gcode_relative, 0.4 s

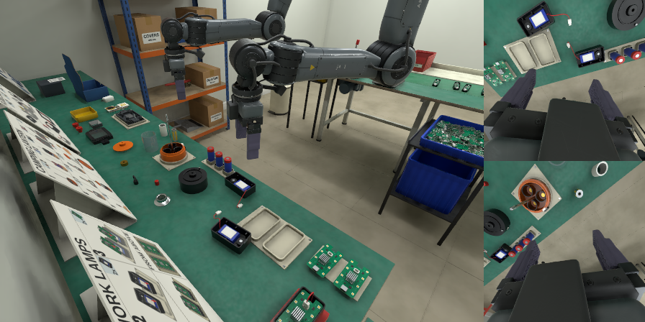R 532 -182 238, 0 0 -100, 0 -100 0, 94. L 397 242 234, 0 0 -100, 0 -100 0, 94. Base. Camera 558 784 575, -22 -79 -57, -96 26 0

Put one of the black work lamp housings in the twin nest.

M100 (base) 50.4 9.6 -4.9
